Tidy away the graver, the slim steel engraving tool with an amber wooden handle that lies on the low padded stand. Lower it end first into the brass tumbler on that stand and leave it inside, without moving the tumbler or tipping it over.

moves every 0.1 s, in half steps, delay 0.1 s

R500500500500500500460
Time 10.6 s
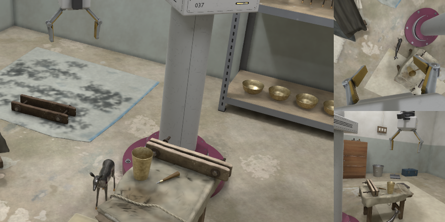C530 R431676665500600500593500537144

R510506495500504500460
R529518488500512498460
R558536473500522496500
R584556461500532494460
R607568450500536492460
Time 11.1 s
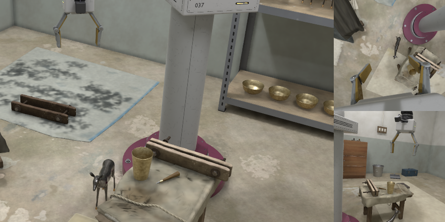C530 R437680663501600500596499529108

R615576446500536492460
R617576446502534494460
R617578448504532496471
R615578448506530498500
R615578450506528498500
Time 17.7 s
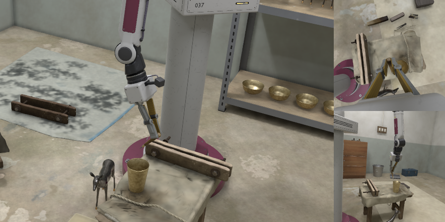C530 R504724601541588475454496411014

R450502469474538460500
R469510482483522479500
hold
R496504498
hold
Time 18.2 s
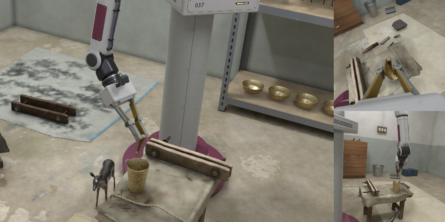C530 R494723594554567448430500428014

hold
hold
R500504500
R500514500
R500530500
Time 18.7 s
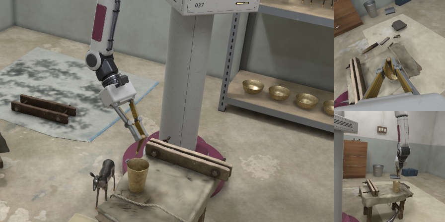C530 R494723594553567448430500428014

R502554500
R502576500502500500500
R502590502
R500592500
R500582500
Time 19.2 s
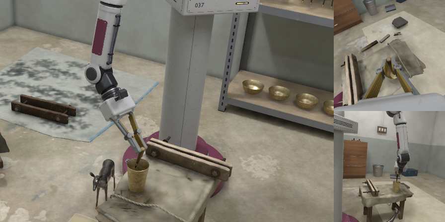C530 R494737594554567449431501428014

R498570500
R498554500498502502500
R498542500
R500530500
R500522500
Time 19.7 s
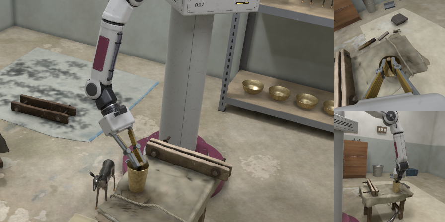C530 R494750594554567448430501428014

R500512500
hold
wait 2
R500500500500500500510
R500500500500500500506
hold
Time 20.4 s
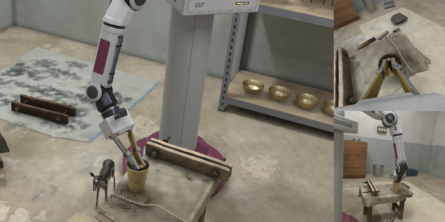C530 R494752594553567448430500428014

hold
R500496500
R498488502500498500500
R496474504
R492458508
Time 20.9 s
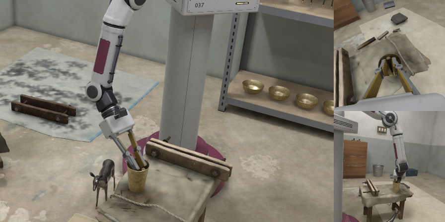C530 R494752594553567448430500428020

R487438513500498500500
R481416519
R475404525500498500540
R472400526500500498540
R474412527500500498540
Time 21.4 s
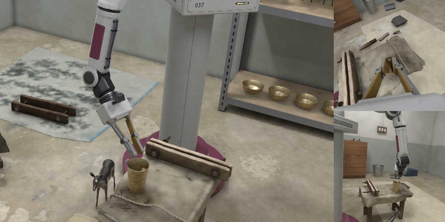C530 R491738597553567449431500428020

R481432521500500498540
R487458513500500500540
R494480506500500500526
hold
hold
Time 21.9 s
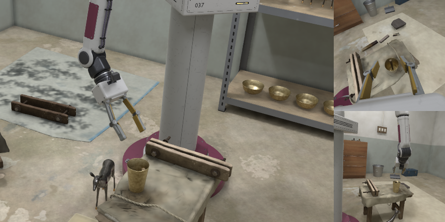C530 R487724601553567448430500428083

hold
hold
hold
hold
hold
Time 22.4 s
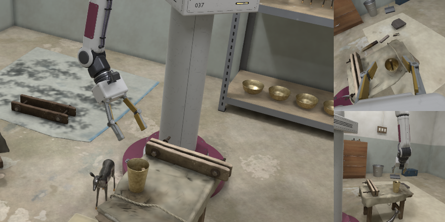C530 R487724601553567448430500428086

hold
hold
hold
hold
hold
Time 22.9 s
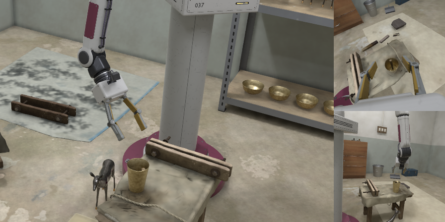C530 R487724601553567448430500428086

done
